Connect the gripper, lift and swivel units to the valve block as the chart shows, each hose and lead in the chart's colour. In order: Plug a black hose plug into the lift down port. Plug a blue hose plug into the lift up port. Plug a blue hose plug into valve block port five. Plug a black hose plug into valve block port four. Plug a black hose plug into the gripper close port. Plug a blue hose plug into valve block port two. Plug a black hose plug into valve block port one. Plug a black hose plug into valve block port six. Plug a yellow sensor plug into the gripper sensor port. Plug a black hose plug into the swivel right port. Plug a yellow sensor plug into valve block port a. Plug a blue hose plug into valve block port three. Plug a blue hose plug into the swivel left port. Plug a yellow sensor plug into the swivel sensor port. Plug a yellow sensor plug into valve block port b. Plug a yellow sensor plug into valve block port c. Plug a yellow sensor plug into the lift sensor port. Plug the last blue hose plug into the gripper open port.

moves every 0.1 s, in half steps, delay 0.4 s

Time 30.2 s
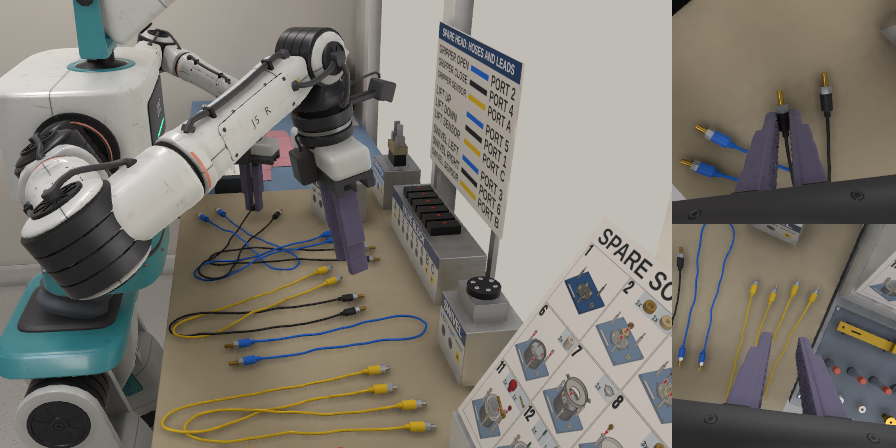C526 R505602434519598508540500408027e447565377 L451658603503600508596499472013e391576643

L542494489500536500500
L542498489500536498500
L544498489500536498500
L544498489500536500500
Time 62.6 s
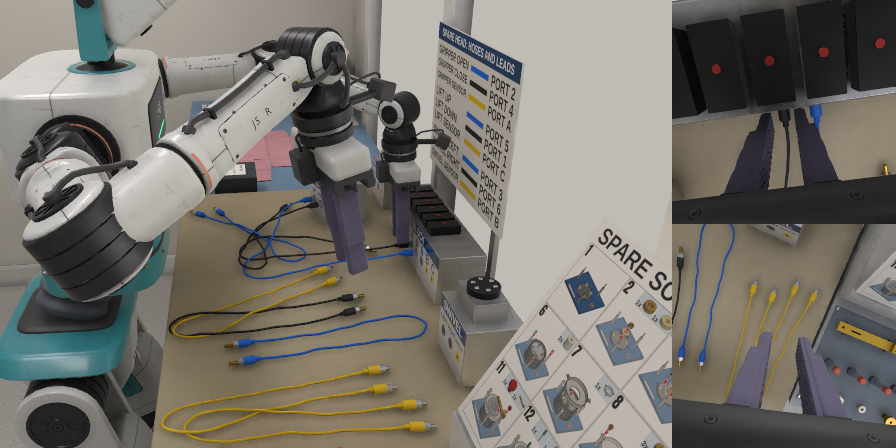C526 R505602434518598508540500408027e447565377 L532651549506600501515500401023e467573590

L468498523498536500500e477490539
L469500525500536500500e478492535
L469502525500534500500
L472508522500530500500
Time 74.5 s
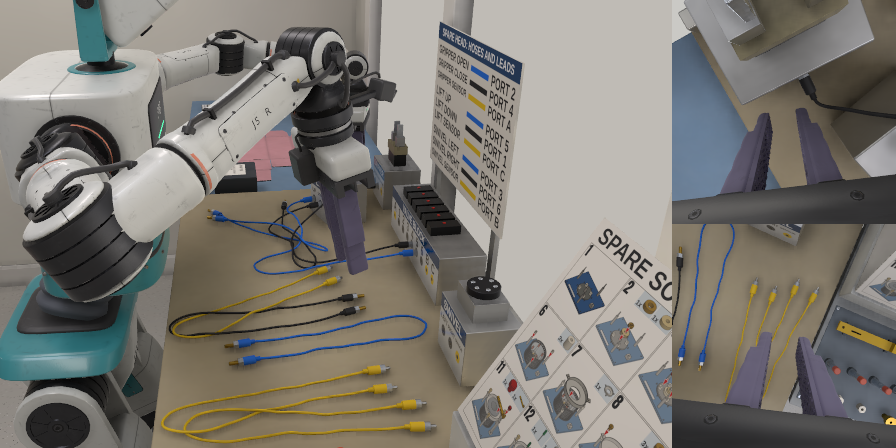C526 R505602434518598508540500408027e447566377 L513650639507600499478501402027e434575631

L475498502500536498500
L472498497500536498500
L469500493500538498500
L467500489500538498500
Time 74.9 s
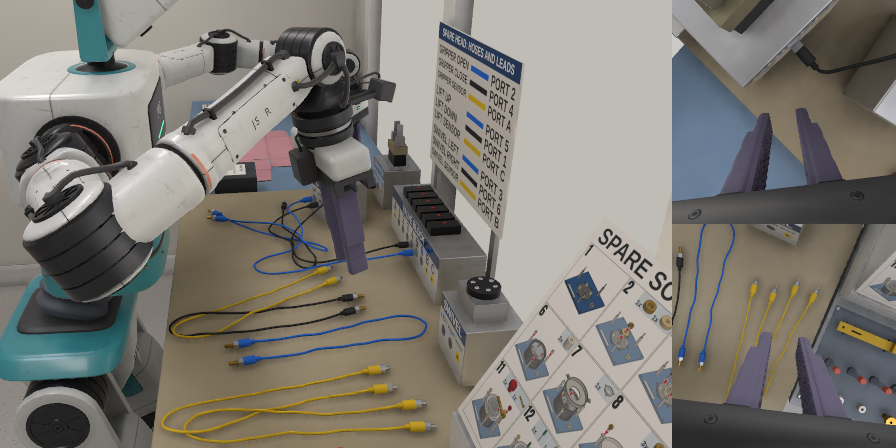C526 R505602434518598508540500408027e447566377 L509650642508600498455501411027e431575633

L468500483500536500500
L467500480500536500500
L465498478498536500500
L463498478498536498500
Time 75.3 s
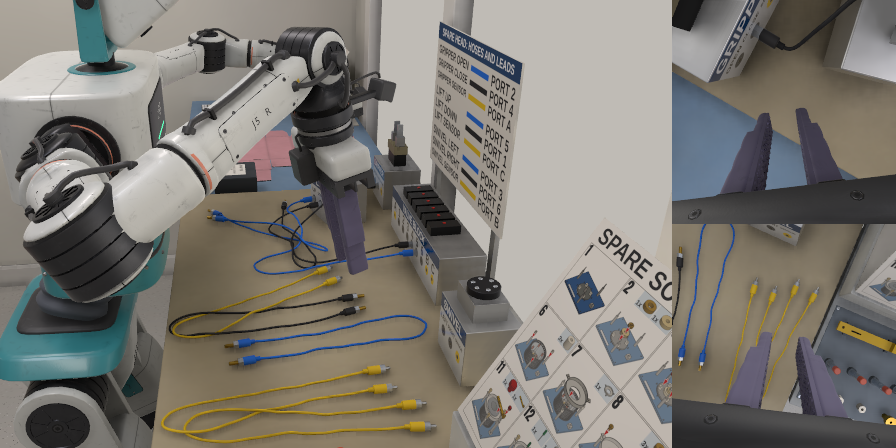C526 R505602434518598508540500408027e447566377 L503649642509600496431503427027e423575637

L463500478500538498500
L465500478500538500500e468498507
L465498476498536500500e473496506
L465498476498536500500e471498505
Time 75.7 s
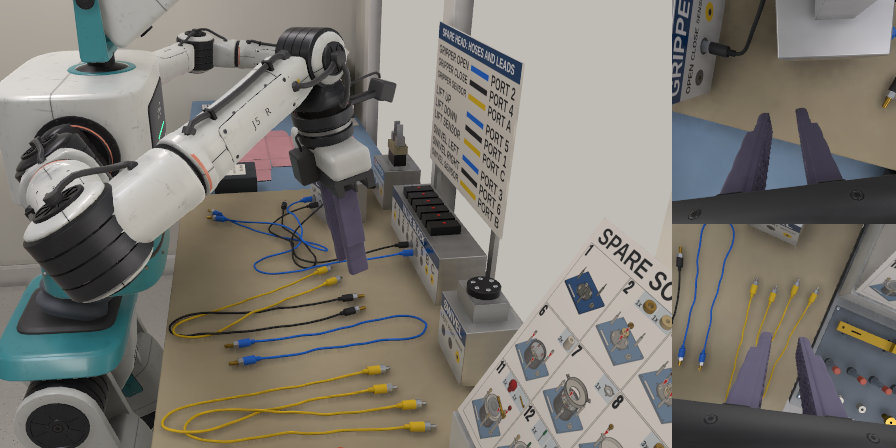C526 R505602434518598508540500408027e447566377 L496649637508599493414504449027e416576639

L463500478498538500500e471502505
L463498478498538500500
L465500478498536500500
L465500476498536500500
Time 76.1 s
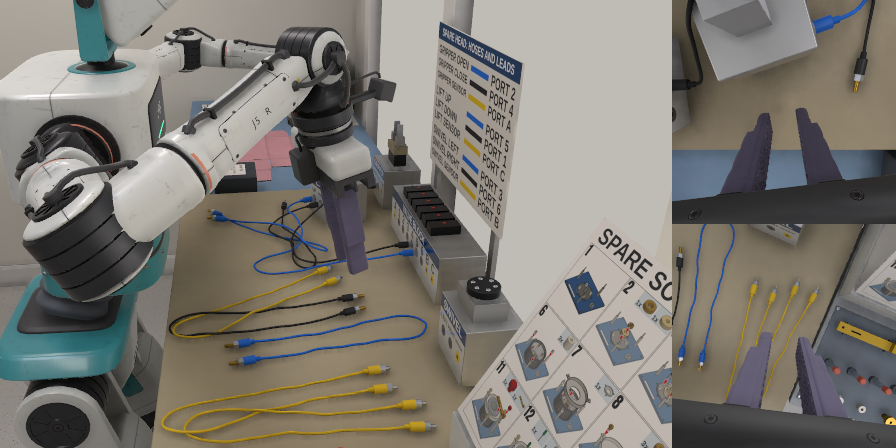C526 R505602434518598508540500408027e447566377 L487649631507599491402505479027e407576641

L465498476498538500500
L465498478498538500500
L465500478498536500500
L465500476498536500500
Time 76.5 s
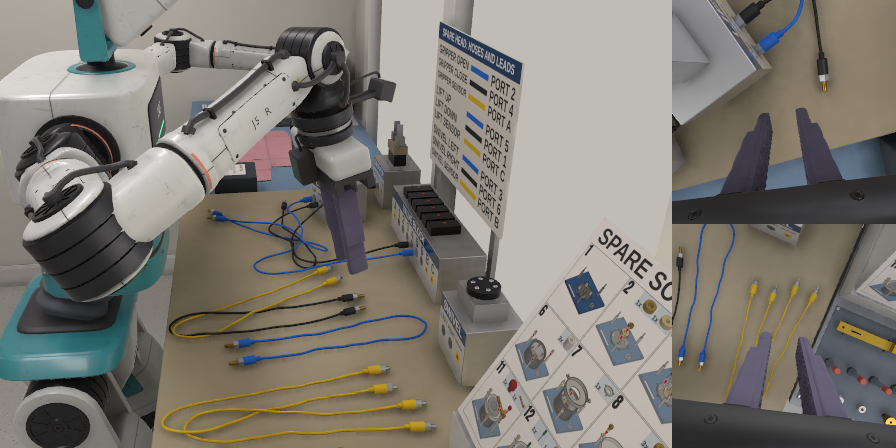C526 R505602434518598508540500408027e447566377 L480649627505599488400506504027e402576642

L463498476498538500500
L463498478498536500500
L465498478498536500500
L465500478498538500500
